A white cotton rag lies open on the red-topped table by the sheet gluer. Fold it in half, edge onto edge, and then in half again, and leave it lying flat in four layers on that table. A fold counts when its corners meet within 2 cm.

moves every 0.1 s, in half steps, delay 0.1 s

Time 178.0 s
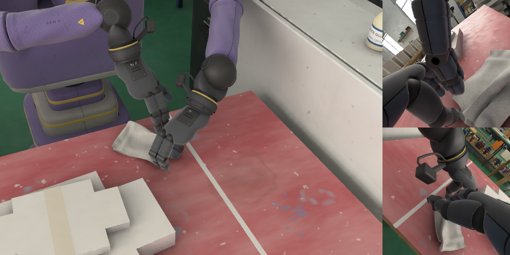C541 R481639431495598521554520419036t566565580i526617597m507617597e395602440 L494655407482597485555522581034t517484606i526435606m507435606e520601501

Rt491512491i500506494m500506495 Lt501502500
Rt498499502i500501499m500487510
Rt497493508i500495505m500440518
Rt490487514i500484513m500405493
Rt481483514i500487508m500407473
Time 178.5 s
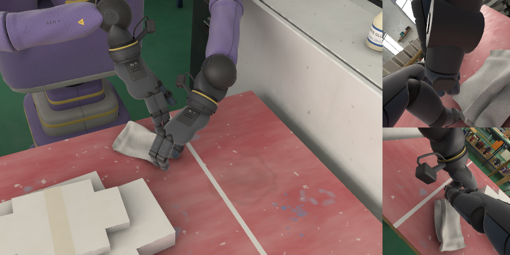C541 R481639431495598521554520419008t552582570i526606604m507606604e395602440 L494655407482597485555522581034t517485606i526435606m507435606e520601501

Rt483487509i500503500m500427461
Rt487493504i500520497m500446458
Rt494497500i500535497m500457459 Lt500501500
hold
R500498502500498498500t496500499
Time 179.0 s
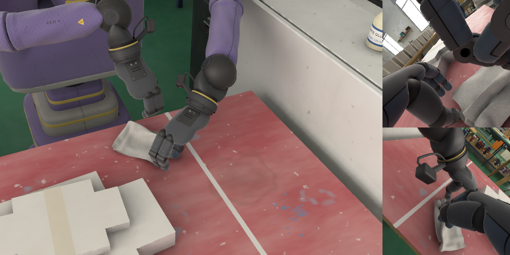C541 R481639431495598521554520419000t537565583i526557609m507557609e395602440 L494655407482597485555522581034t517485605i526435606m507435606e520601501

R503502497494492491500t496501498i500543499
R506504492485484481500t496501497e477510489
R508506492483480477500
R508508492484480475500t497501498
R509510494484480475500t497501497
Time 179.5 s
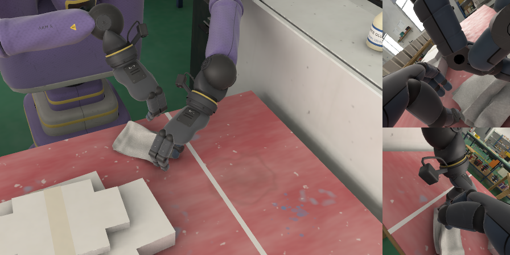C541 R484641429507599511566504425000t537563582i526554609m507554609e390604438 L494656407482597485555522581034t517485605i526435606m507435606e520601501

R509510494484480475500t497501498
R509512494486480474500
R508512492488478474500t496501498i500546499
R508514492490478474500t497501498
R509514494491478471500t497501500
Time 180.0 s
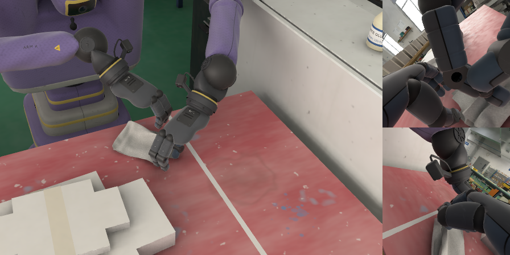C541 R487644426529596501577477441000t537562582i526554609m507554609e382612436 L494656407482597485555522581034t517485605i526435606m507435606e520601501

R509516494492478473500t496502498
R509514494490480476500t497501499
R503508495495488485500 Lt500501501
R500502500499496494500
Rt497502498
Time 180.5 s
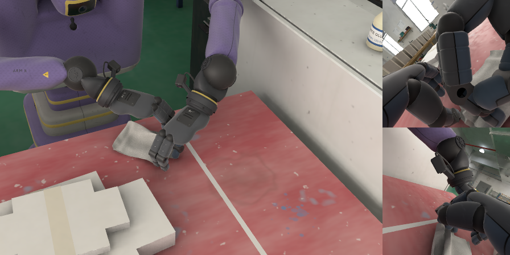C541 R490648424547588501579458456000t537561582i526554609m507554609e376620437 L494655407482597485555522581034t517485606i526435606m507435606e520601501

hold
Rt497502499
Rt497502498
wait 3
R500506500
R502514498 Lt501502499
R500516498
R498512500500500498500t496503498e502502502
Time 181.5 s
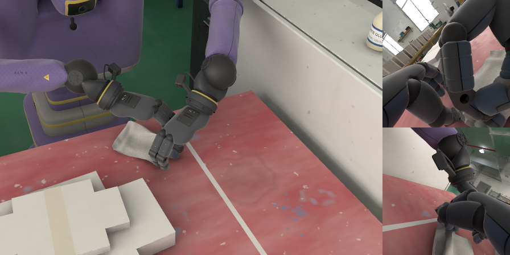C541 R490650424547588501579458456000t538561582i526554609m507554609e376621437 L494655407482597485555522581034t517485606i526435606m507435606e520601501

R498508502t496503499i500546500
R498504502
R500502508t496503499
R501500512m500469461 Lt500501501
R500498516t495504499i500547500
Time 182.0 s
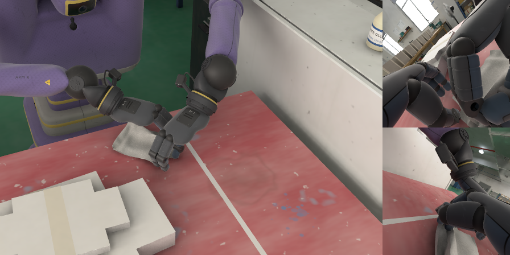C541 R491653424548588501579458456000t537562583i526552609m507551609e376622438 L494656407482597485555522581034t517485605i526435606m507435606e520601501

R500496518
R500498518t495503499
R500498518t494502499
R498496517t495503497
R498498517t495502499
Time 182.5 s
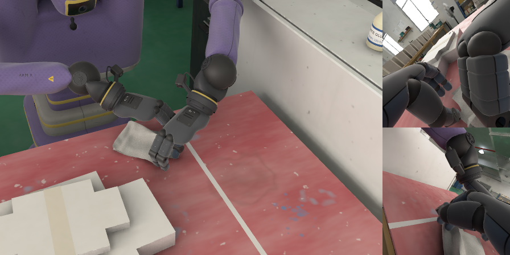C541 R491653428548588501579458456000t537562584i526552609m507552609e376624439 L494655407482597485555522581034t517485606i526435606m507435606e520601501

R498498511t495503498
hold
Rt495502499
Rt495503498
Rt494503498
R500490498t496501499i500548500
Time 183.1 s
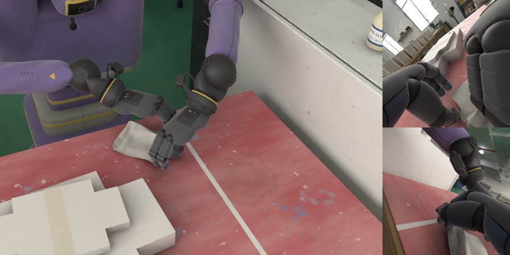C541 R491653430548588501579458456000t537562584i526552609m507552609e376625439 L494655407482597485555522581034t517485606i526435606m507435606e520601501

R501484494t495502499
R499484488t496502497
R498486482
R495492479t496502497
R496502480t497502497i500549500
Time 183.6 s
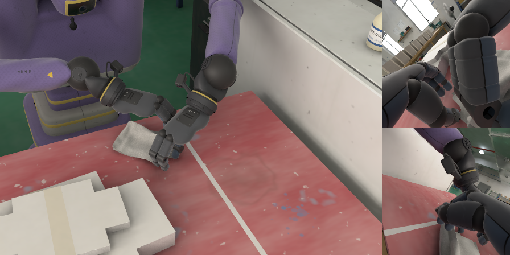C541 R491650427548588501579457456000t537562583i526551609m507551608e377622438 L494655407482597485555522581034t517485606i526435606m507435606e520601501

R496510484t497502498
R498512490t497501499m500470461
R497512497t496502499
R498508500t495503498
Rt495503497
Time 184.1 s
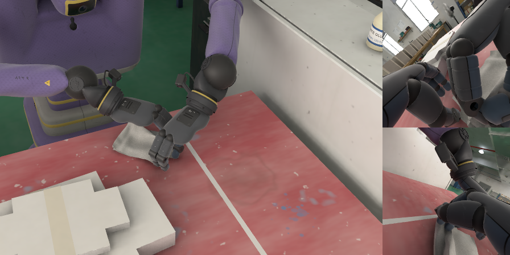C541 R490653423548588501579458456000t538561583i526550608m507550608e376622438 L494655407482597485555522581034t517485606i526435606m507435606e520601501

Rt495503498i500549500
R498498502t494503499
Rt495503499
Rt495503500i500548500
Rt495504497
R500498502502500502500t495504496
R500500502t494503498
R500500502500500500500t494502499
R498500502t495503498 Lt500501500
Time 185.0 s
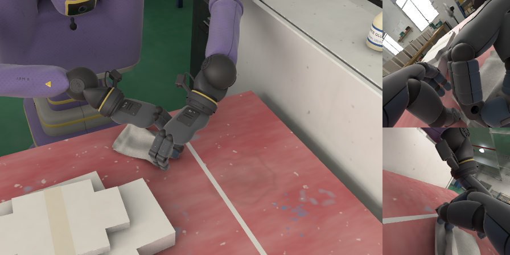C541 R491654423547588502579459455000t537562584i526551609m507551608e377622438 L494655407482597485555522581034t517485606i526435606m507435606e520601501

hold
R499498504
R500500510t495503497
R499500515t494503498
R499500515t495503498
